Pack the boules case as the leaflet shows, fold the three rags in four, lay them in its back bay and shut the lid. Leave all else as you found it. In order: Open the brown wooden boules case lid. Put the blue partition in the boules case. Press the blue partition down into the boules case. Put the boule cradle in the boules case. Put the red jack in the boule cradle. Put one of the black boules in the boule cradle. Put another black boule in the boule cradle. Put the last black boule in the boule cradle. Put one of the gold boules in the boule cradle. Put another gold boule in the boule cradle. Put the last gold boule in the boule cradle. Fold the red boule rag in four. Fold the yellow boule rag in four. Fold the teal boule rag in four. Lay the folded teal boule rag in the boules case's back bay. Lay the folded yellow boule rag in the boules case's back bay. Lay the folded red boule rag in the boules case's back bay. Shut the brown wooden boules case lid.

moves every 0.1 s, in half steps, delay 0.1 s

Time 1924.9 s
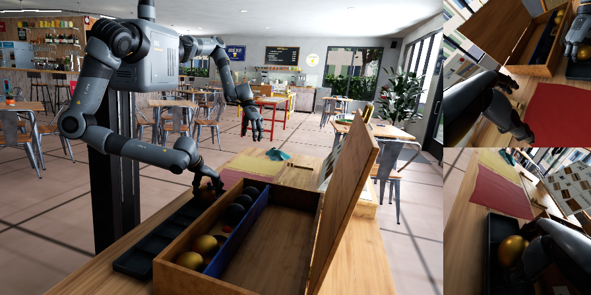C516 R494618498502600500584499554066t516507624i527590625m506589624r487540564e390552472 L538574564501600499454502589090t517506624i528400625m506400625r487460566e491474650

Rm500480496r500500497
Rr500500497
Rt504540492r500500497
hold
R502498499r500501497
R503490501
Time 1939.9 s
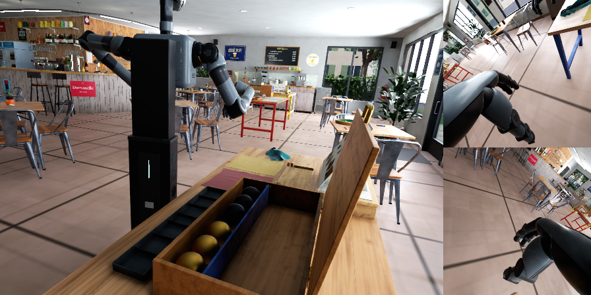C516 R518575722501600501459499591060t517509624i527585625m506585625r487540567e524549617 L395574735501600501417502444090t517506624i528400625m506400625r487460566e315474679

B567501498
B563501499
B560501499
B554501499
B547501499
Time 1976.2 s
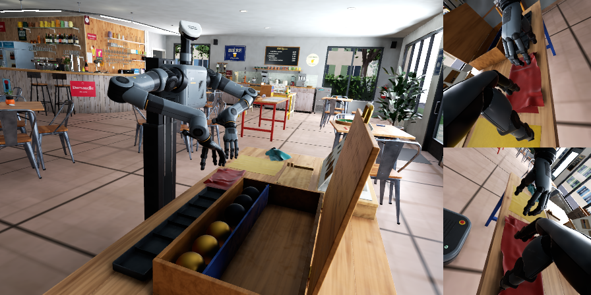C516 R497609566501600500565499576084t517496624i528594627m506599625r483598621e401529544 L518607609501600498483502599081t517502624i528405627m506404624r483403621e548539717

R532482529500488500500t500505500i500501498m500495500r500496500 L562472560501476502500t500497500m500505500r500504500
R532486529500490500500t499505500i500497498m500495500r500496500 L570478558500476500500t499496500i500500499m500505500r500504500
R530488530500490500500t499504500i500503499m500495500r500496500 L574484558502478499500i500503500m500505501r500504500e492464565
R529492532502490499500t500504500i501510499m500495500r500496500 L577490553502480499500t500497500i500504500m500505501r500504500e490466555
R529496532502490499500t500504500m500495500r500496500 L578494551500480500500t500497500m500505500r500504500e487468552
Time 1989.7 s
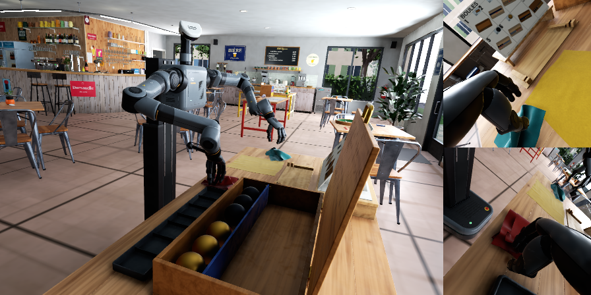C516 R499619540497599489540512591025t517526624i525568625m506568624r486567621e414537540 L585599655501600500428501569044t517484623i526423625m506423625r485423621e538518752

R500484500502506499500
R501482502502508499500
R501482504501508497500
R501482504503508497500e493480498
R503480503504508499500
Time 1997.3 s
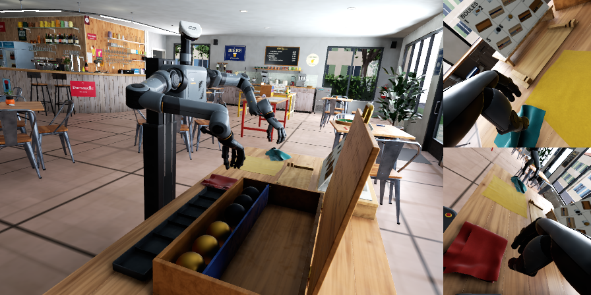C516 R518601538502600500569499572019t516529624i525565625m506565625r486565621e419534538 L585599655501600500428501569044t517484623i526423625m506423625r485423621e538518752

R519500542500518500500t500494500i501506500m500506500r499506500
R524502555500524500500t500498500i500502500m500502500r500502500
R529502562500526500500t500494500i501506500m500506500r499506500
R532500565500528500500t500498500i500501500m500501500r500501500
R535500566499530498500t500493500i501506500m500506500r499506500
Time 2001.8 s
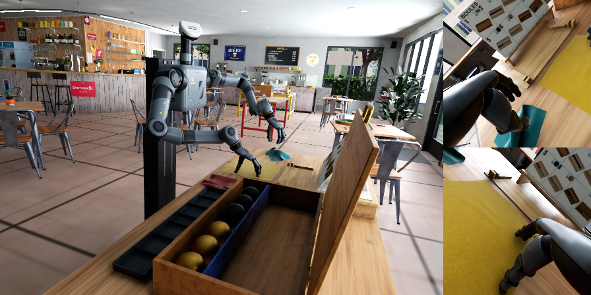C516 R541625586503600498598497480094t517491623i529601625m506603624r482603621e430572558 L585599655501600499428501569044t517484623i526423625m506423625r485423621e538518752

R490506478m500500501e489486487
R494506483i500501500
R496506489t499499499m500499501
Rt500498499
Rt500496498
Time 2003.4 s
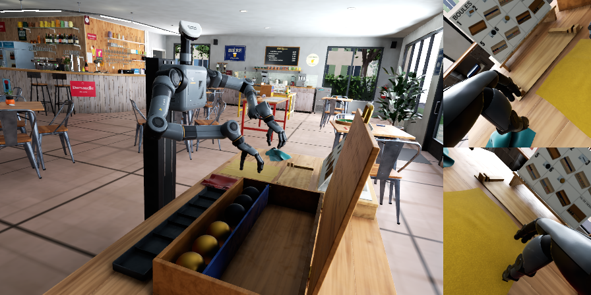C516 R546617580502600498598497480078t517501625i528595625m506595625r483594621e436568555 L582602636501600500423501564045t517484623i526422625m506422625r485422621e546527736

R542496493t500503499i500495499m500494499r501494500 L492510441499492498500e514526446
R544494493t500507500i499493500r501494500 L490514444499494498500e511528447
R544494493t500506500i499495500m500494500r501495500 L490522448500494500500e508526450
R543498491500500500500t500510500i500495500m500495500r500495500 L493534456e503528456
R540502488t500505500i500496500m500495501r500495500 L496544465e499530462
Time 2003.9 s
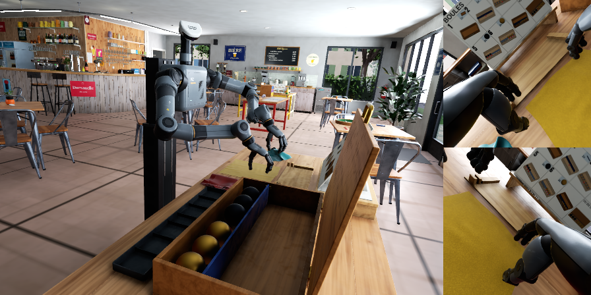C516 R557616578501600499598499480061t517508624i527585625m506587624r484585621e447568556 L580606621501600500419501558046t517484623i526422625m506422625r485422621e549534723

R531510491t500503500i500495500m500495500r500495500 L499550473e495532470
R522520496t500503500i500495500m500495500r500496500 L500550481e494530477
R512528498i500496500m500495500 L498548490e492528484
R504530501500500500500t500508499i500496499m500497499 L499546496e491526488
R502526499t500501500i500499500m500498500 L502540499e493522492
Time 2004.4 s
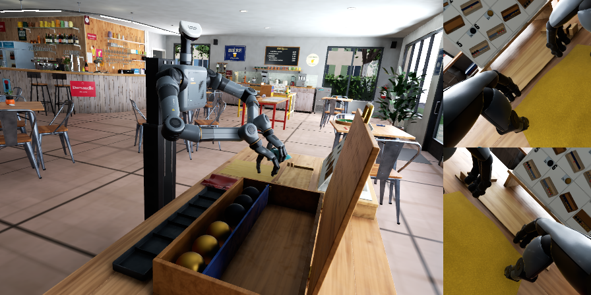C516 R564621576501600499598499480048t517515624i526579625m506579625r485579621e452569558 L580620615501600500419500558046t517484623i526422625m506422625r485422621e547542716

R502522499t500506500i500496500m500497500 L501530497e494518494
R500518500t500498500i500501500m500500501 L502522499e494514496
R499510503i500501500 L500516500e497508497
R496508501m500502500 L500508500
R498508501t500497500
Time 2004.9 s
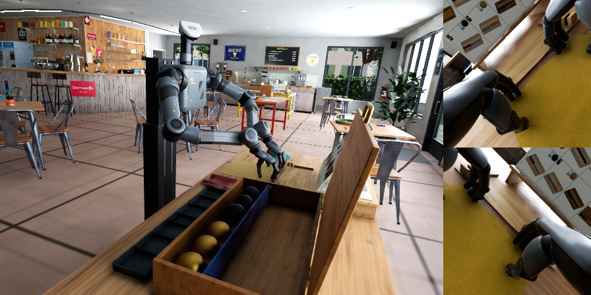C516 R564625576501600499598498480044t517517623i526577624m506577625r485578621e452570559 L580626615501600500419501558046t517484623i526422624m506422624r485422621e546545715

Ri500501500 L500506500
hold
Rt500500501i500499500m500499500r500498500 Lt500498500i500502500m500502500r500502500
R496508501t500506500i500497500r501494500 L496506501t500492499i500504500r501506500
R494508502t501515498i499492499m500496500 L494506502t501483497i499509499m500504499
R492508501t503527493i499485497m500493498r500495500 L494506502t502472493i499515497m500508498r500505500
R492508501t504534489i498481496m500489498r500496500 L494506502t503469489i498519495m500511497r500504500
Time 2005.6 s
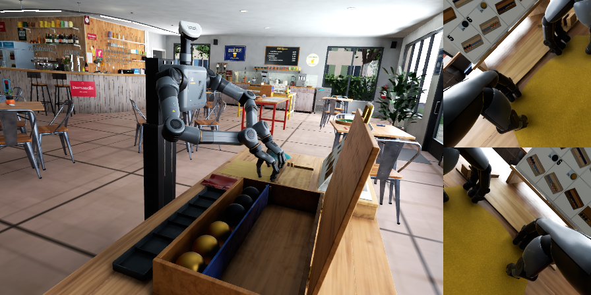C516 R564625577501600499598499480031t517526623i526572624m506575624r485573621e451571559 L579626615501600499419502558029t517473622i526428624m506426624r485427621e546546715

R492508503t502524491i499485496m500490498r500495500 L495504504t502478492i499515496m500510498r500505500
R492506503t500508498i499492499m500493500r501494500 L493500505500500500500t498518506i501493503m500497502r500502500
R492504503t499498502i500496500r501493500 L492500503i501490504m500496503
R491504503t499494503i500498500m500498501r501494500 L494502500t499519507i501493503m500498503r500502500
Rt499493504i500499501r501494500 L496504501m500502501r500502500
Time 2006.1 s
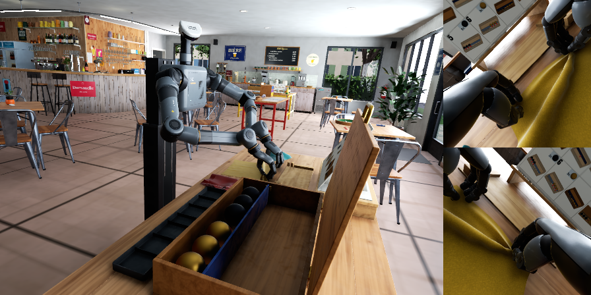C516 R562625577501600499598498480000t519547617i525558622m506563622r486564621e450571559 L577626615501600499419502558021t517470622i525435624m506431624r485431621e546546716

R494504500t499493504i500501501m500499501 L496506501t500499501i500500501r500503500
R494504502t499494503i500502501m500500501 L494506502i500499500m500501500r500504500
R494506502t500498501i500500501m500499501r500498500 L492506503t501487497i500506499m500503499r500505500
R494506502t500502499i500498500m500498500r500498500 L492508503t503474491i499514496m500507498
R494506502t501506498i500496499m500497500 L494506502t504466484i498519493m500510496r500503500
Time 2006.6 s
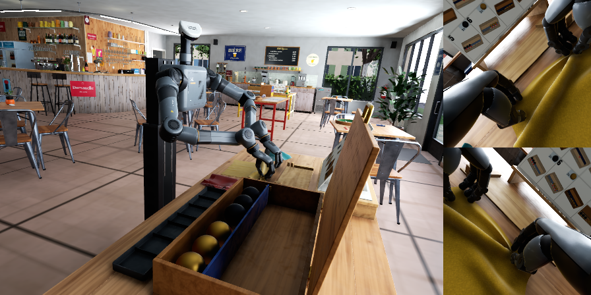C516 R561625578502600499598498480004t517540621i525559623m506562623r486559621e449571559 L576626616501600499419502558012t517464622i525437624m506434624r486437621e546546717

R494506502t502515494i499491497m500494498 L494504500t503475487i499515494m500509497r500502500
R494506502t503520491i499488495m500493497r500499500 L494502500t503485492i499512495m500507498r500503500
R492506503t503521489i499486494m500493497 Lt503487493i499513495
R492506501t503520490i499485494m500494498r500498500 L496502501t504486493i499514495m500506499r500503500
R494506500t503518490m500493498r500498500 L496504501i499515494r500503500
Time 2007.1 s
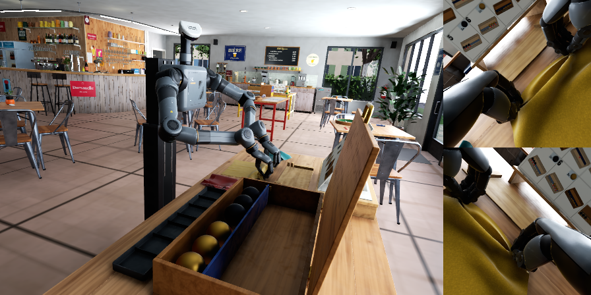C516 R560625579501600499598498480000t518550618i524556623m506558622r487557621e448571559 L575626616501600499419501558000t517448616i524443623m506443622r486441621e546546717

R494506500i499485494m500492498r500498500 L497504503t504485492i499516493m500506498r500503500
Rt504517490i499484493m500491497r500498500 Lt504484491i499517493m500506498r500503500
Rt504518490r500498500 L498504501
Rr500498500
Rm500491497 Lt505483491m500506498
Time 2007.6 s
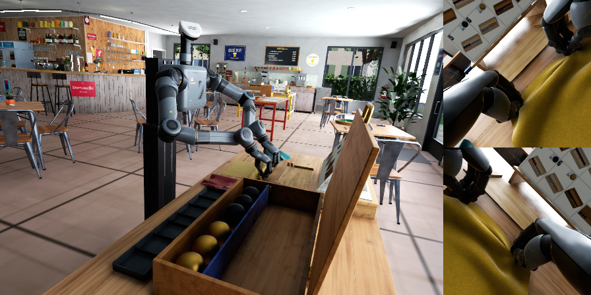C516 R559625579502600499598498480000t517551618i524556623m506557623r487553621e448571559 L574626616501600499419502558000t516448617i524444623m506444623r487445621e545546717

R497506499i499483493
R496500501i499482492 L498498501m500507497r500501500
R494494502t504519489m500491496r500499500 L496492501t505482490i499518492
R494484502m500491496 L496480501
R492472503 L494470502r500501500
R486468507499500496500 L487468505499500496500t505482489m500508497
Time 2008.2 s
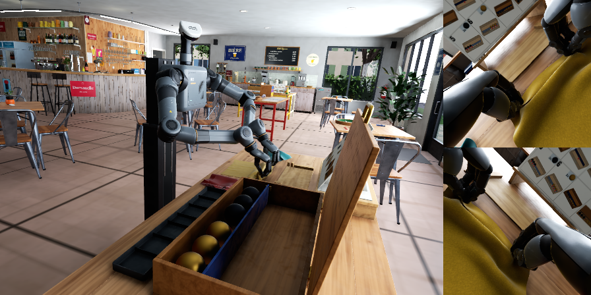C516 R558622579501600499598499480000t517551618i524555624m506556624r487552621e447571558 L573622617501600499419501558000t516447618i524444624m506444623r487446621e546545719

R479472507497500492500 L482472509497500492500e500488519
R476476511496500489500 L477476513497500491500e499492522
R474476511494500489500 L474476511494500489500t505481489e496498523
R474480511495500491500 L474480511496500489500
R478482510497500491500 L477480508497500491500
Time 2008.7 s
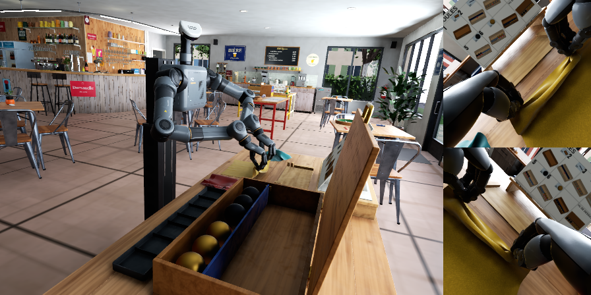C516 R552615582510599495597490480000t517551618i524555624m506556624r487552621e439571557 L568615619510599496419511558000t516447618i524445623m506444623r487447621e545543724

R483488506497500492500 L486488507497500492500i499518492r500501500
R491492503498500494500 L489494504
R496496501 L494498500499500498500m500509496
R498500501
L500500500
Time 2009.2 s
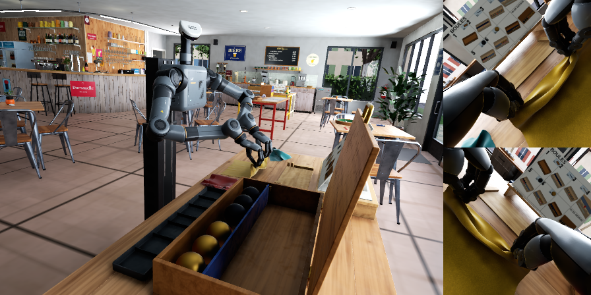C516 R550613583514599493597485480000t517551618i524555624m506556624r487552621e435571557 L565614620514599494420515558000t515447618i524446623m506443624r487448621e545544726

hold
hold
R496498501 L496500501499500498500
R490498502499502496500 L491498503499502496500
R482498504497502492500e478500499 L479496506498502494500
R477496506497502492500 L471496508497502492500
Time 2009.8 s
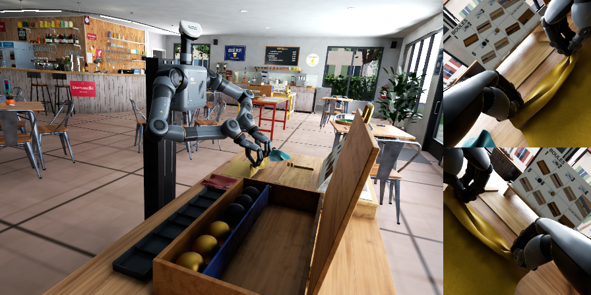C516 R548613583516598492596482480000t517551618i524555624m506556624r487552621e432571558 L563613621516598493421517559000t515447618i524446623m506443624r487448621e544545727

R475496507497504491500 L468496512497502492500
R476496509497504491500 L466496512497504492500
R474502510497504492500 L466502512497504492500e493506511
R475506507 L465506510498504494500e495506508
R475512507499502498500 L467510510e494508506
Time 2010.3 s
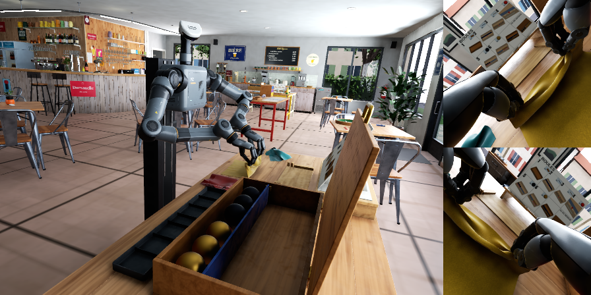C516 R541612585523597490594476477000t517551618i524555624m506556624r487552621e424572560 L554613624523597490424524561000t515447618i524446623m506443624r487448621e542547731

R474516505500504500500 L469512509501502497500
R476518504 L469516509502504499500
R478518504502502499500 L470518511t506480488
R481516505503502501500 L474518511501502502500
R485516505502504506500 L478518510501502504500
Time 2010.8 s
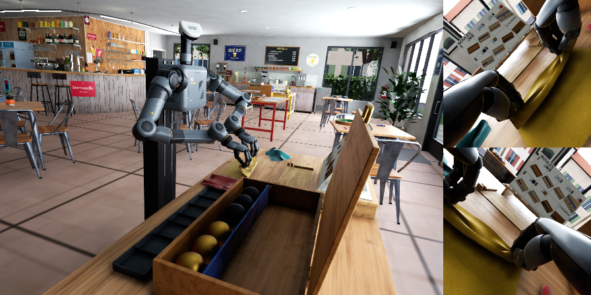C516 R535617587522597490594476475000t517551618i524555624m506556624r487552621e418573563 L547617627523597490425524562000t515447618i524446623m506443624r487448621e540550732

R491518503503502509500 L483518506503504508500
R494518502503502509500 L489518504506502511500
R496514501503502509500 L492516503505502509500
R496512501503502508500 L494512500503502508500
R498508501 L494510500502500506500e505496496
